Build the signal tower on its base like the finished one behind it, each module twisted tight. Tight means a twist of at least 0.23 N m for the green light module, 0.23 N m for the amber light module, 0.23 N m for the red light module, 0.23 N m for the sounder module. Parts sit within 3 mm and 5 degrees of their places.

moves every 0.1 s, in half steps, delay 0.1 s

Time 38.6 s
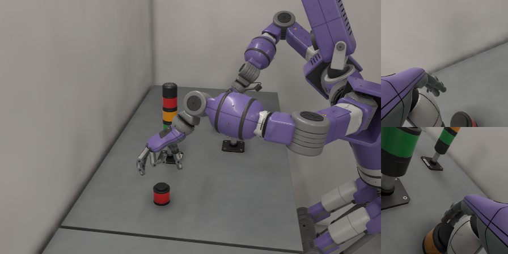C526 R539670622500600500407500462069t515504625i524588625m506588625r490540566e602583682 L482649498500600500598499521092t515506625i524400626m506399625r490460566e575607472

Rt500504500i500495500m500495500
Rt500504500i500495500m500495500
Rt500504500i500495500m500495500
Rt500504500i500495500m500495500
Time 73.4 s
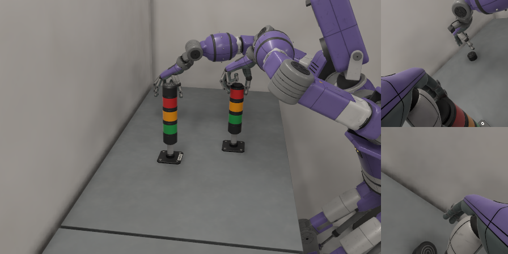C526 R480652655500600500402500518092t515494624i523600626m506600625r490540566e579600657 L543621585499600499591500460042t516488625i523431626m506431625r490456555e568585500

L498504500500524500500
L500504500500524500500
L500506500500524500500
L498504500500524500500
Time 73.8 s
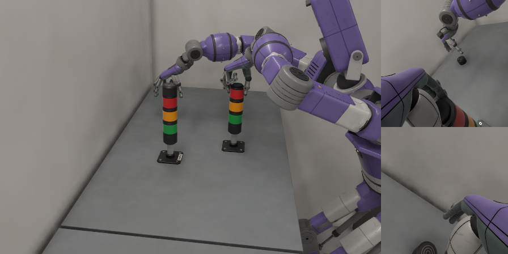C526 R480652655500600500402500518092t515494624i523600626m506600625r490540566e579600657 L543621585499600499583500444042t516488625i523431626m506431625r490456555e567588498

L498504500500524500500
L498506500500524500500
L498504500500524500500
L498504500500524500500
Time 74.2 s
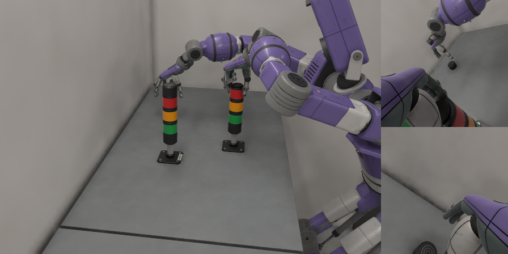C526 R480652655500600500402500518092t515494624i523600626m506600625r490540566e579600657 L543621586499600499572500431042t516488625i523431626m506431625r490456555e566591496

L498504500500524500500
L498504498500524500500t501456487i498521493
L498506500500522500500
L498504500500522500500
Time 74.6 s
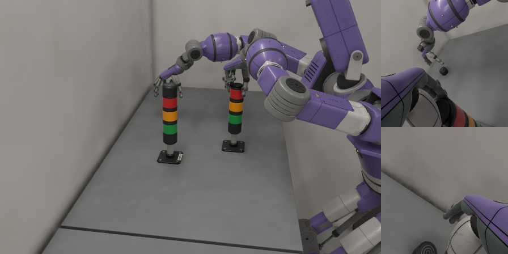C526 R480652655500600500402500518092t515494624i523600626m506600625r490540566e579600657 L543621586498600499559500420042t516488625i523431626m506431625r490456555e565594494

L498504500502520500500
L498504500502514500500
L498504498500508500500
L498506500500506500500
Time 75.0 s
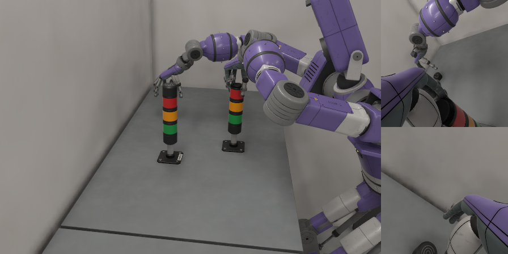C526 R480652655500600500402500518092t515494624i523600626m506600625r490540566e579600657 L544621586499600500551500414042t517488625i523431626m506431625r490456555e565596494

L498504500500506500500
L498504498500506500500
L498506500500506500500
L498500500500498500500
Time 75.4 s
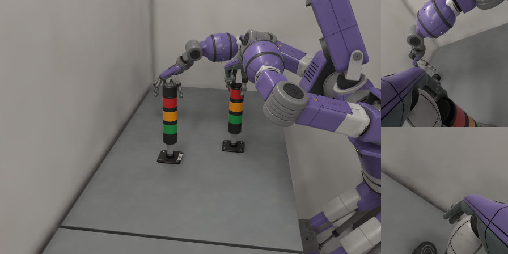C526 R480652655500600500402500518092t515494624i523600626m506600625r490540566e579600657 L544621586499600500548500412042t517488625i523431626m506431625r490456555e564597494

hold
hold
hold
hold
L498500500500506500500
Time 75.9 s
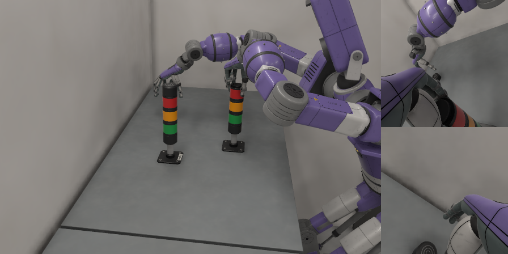C526 R480652655500600500402500518092t515494624i523600626m506600625r490540566e579600657 L544621586499600500549500413042t516488625i523431626m506431625r490456555e564597494

L498502500500508500500t500456487
L498502500500510500500
L498500500500510500500
L500500500500510500500
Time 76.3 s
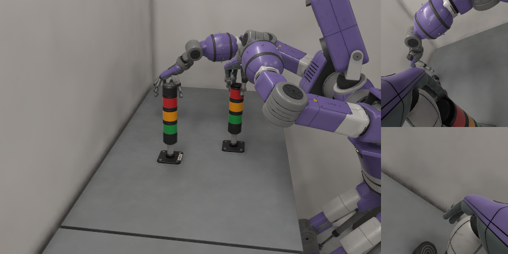C526 R480652655500600500402500518092t515494624i523600626m506600625r490540566e579600657 L544621586499600499544500410042t517488625i523431626m506431625r490456555e564598494

L500502500500510500500
L500500500500508500500
L500500500500506500500
L498500500500506500500
